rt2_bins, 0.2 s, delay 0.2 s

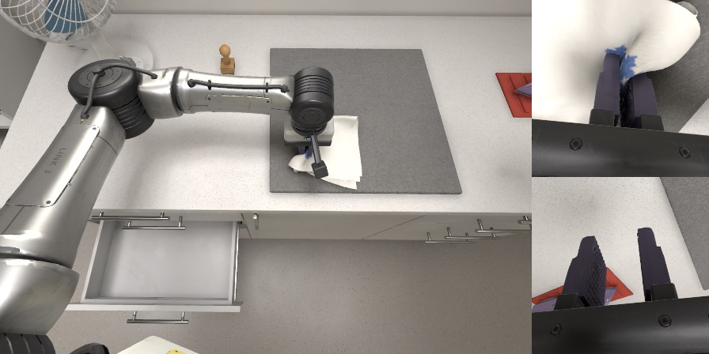R 562 -379 1104, 0 0 -100, 3 100 0, 30. L 505 19 937, 3 -8 -100, -28 96 -9, 6. Base. Camera 213 18 1456, 34 12 -93, 32 -95 0

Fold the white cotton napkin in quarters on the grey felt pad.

0 128 128 128 128 128 128 174 128 128 132 128 129 128 178 128 128 128
